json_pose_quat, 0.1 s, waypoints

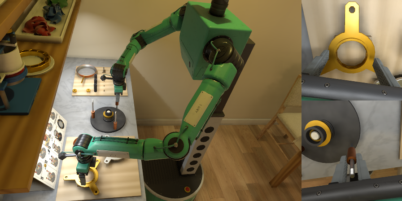R 480 -71 113, 0 0 -100, 0 -100 0, 19. L 640 396 61, 0 0 -100, -18 -98 0, 92. Base. Camera 562 966 1015, -21 -73 -65, -98 15 14
{"right": {"position": [0.480, -0.071, 0.113], "rotation": [0.001, 1.000, 0.000, 0.002], "gripper": 0.019}, "left": {"position": [0.640, 0.396, 0.061], "rotation": [0.001, 0.996, -0.089, 0.001], "gripper": 0.092}, "base": [0.000, 0.000, 0.000]}

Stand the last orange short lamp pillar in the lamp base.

{"right": {"position": [0.479, -0.071, 0.096], "rotation": [0.001, 1.000, 0.000, -0.001], "gripper": 0.014}, "left": {"position": [0.641, 0.397, 0.060]}, "base": [0.000, 0.001, 0.000]}
